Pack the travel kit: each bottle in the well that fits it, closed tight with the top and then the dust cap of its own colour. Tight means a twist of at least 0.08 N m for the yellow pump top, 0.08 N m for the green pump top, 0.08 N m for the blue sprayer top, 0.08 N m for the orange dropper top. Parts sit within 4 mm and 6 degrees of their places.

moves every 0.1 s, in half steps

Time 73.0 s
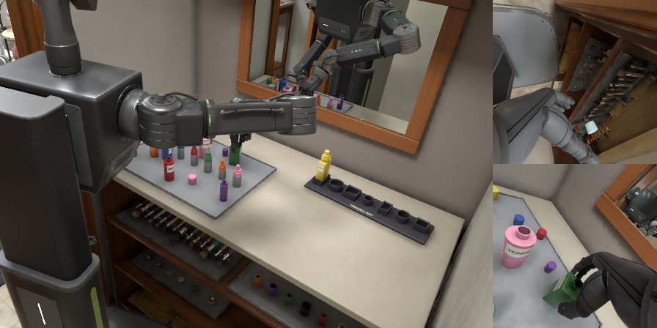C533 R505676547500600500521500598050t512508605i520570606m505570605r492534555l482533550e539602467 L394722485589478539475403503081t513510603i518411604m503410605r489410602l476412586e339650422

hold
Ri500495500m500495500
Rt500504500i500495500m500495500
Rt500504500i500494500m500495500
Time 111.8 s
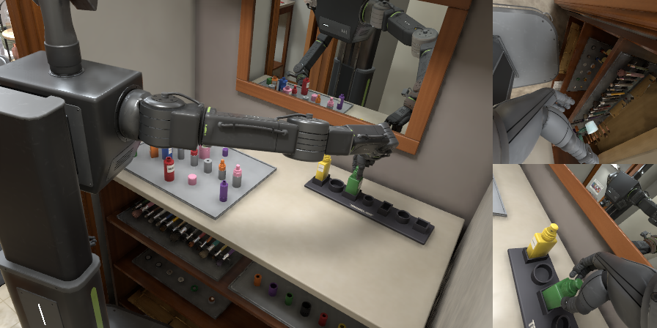C533 R600669512500600500510500599033t512516605i520562605m505562605r492534556l482533550e542606447 L394722485589478539475403502081t513510603i518411604m503410605r489410602l476412586e339650422

Rt500506500i500496500m501495500
Rm500495500
Rt500505500i500496501m500494500
Rt500505500i500496501m500494500
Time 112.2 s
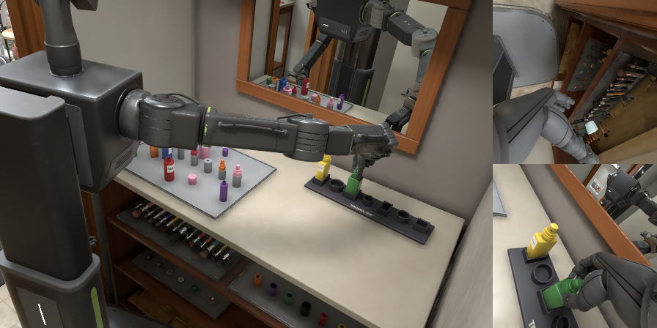C533 R600669512500600500510500599024t512522605i520559605m505557605r492534556l482533550e542606447 L394722485589478539475403502081t513510603i518411604m503410605r489410602l476412586e339650422

Rt500500499i500495500m500494500
R498498499500506500500t500499499i500493499m500500499e499490496
R498500499498536499500t500505499i500497499m500497499
R498500499498572499500t501514497i499497499m500495498r500500498l500500499
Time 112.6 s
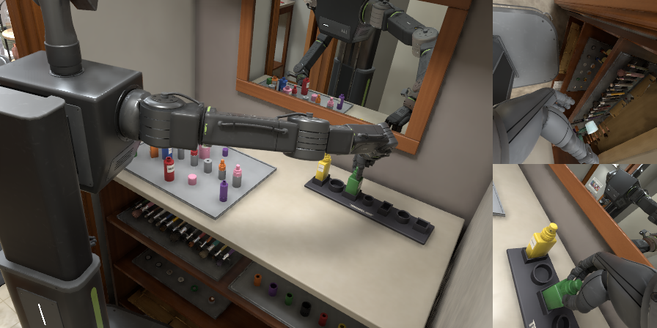C533 R600669512500600500512500599021t512520604i520554606m506554605r492534556l482533550e543604446 L394722485589478539475403502081t513510603i518411604m503410605r489410602l476412586e339650422

R496498499500598500500t502519495i499495498m499493497l500500498
R494498500503606499500t503519495i498492498m499491497r500500497
R494498505504610499500m499490496l501500498
R496498505503616497500t502517495i498491497r500500498l501500498
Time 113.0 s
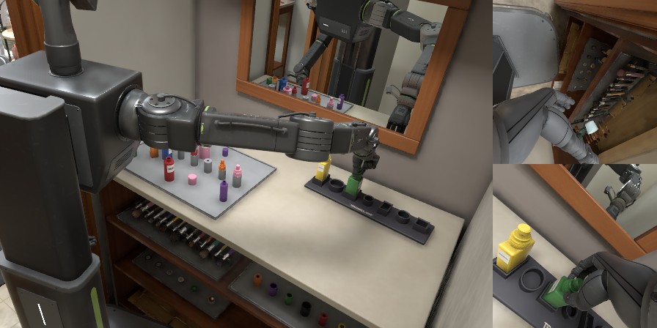C533 R600670512499600499565502576018t513524604i520555606m505555606r492534553l482533548e543600438 L394722485589478539475403502081t513510603i518411604m503410605r489410602l476412586e339650422

R501498504501624496500r500500498
R502498501501630496500
R502498501501632496500r499500498l500500498
R500498500499632497500
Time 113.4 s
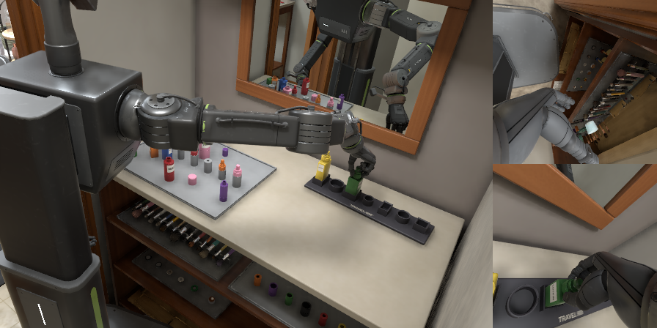C533 R600670512499600501599501516018t513524604i520555605m504554605r492534551l483533546e543599445 L394722485589478539475403502081t513510603i518411604m503410605r489410602l476412586e339650422

R500498500498630499500r500500498l500500498
R498498499496630499500e472510640
R496500501498612499500
R494498500496576499500t501517495r500501499l500501499
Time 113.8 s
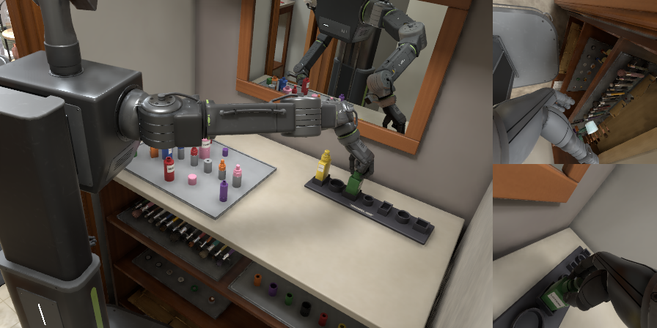C533 R600670512500600501586501448018t513524605i520555605m504554605r492534549l482533544e540601464 L394722485589478539475403503081t513510603i518411604m503410605r489410602l476412586e339650422

R494498500498538499500
Rt501514495i499492498m501492497
Rt501512497i499494499m501494498r499501499l500501499
R496498499
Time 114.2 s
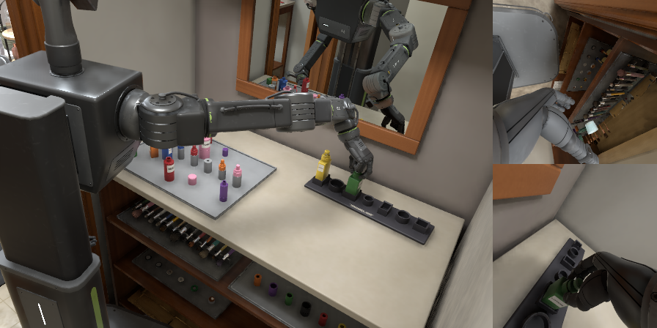C533 R600670512500600500576500435018t512524604i520555605m505554605r492535548l482534543e538602470 L394722485589478539475403503081t513510603i518411604m503410605r489410602l476412586e339650422

Rt500510498i499495499m500495499r500501499
R497498501500492500500t500504499i500498499m500498499r501500500
R498498499500482500500t500500499i500500499m500500499l500499501
R499498497500450500500t500499500i500501500m500501500r500499501
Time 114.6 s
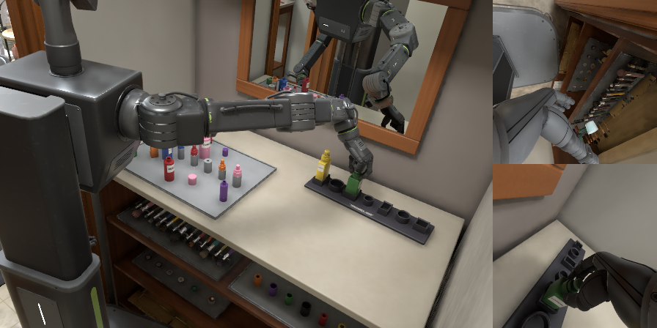C533 R600670512500600500578500437020t512522605i520555605m505555605r492535547l482535543e538602469 L394722485589478539475403503081t513510603i518411604m503410605r489410602l476412586e339650422

R499498497500418500500t500499500i500502500m500502500
R497498497500392500500t500498500i500503500m500502500
R494498498502380501500t500495500i500505500m500506500r500500501
R494496500502376501500t500494500i500505500m500506500r500500502l500500502
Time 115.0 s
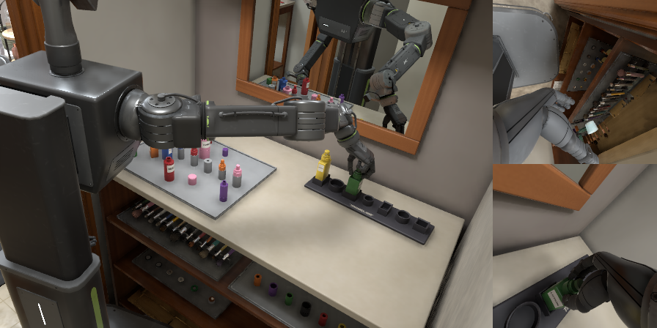C533 R600670512500600499599500484027t512519605i520559605m505558605r492534548l482534544e542599454 L394722485589478539475403502081t513510603i518411604m503410605r489410602l476412586e339650422

R496496501502374501500t500497500r500499505
R498496499502376501500l501498503
R498496499502378501500l501499504
R499496497502382501500r500500502
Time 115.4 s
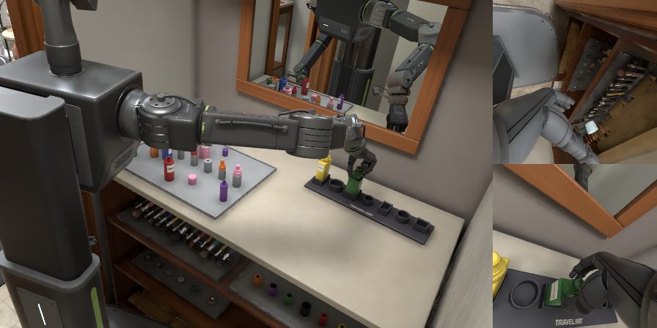C533 R600670512499600498590502543034t512516605i520562605m505563606r492533553l482533546e543600440 L394722485589478539475403502081t513510603i518411604m503410605r489410602l476412586e339650422

R503496497503386499500l500500502
R505496497504388499500r500500502l500500501
R504496499504386499500l500500501
R501494504506400500500
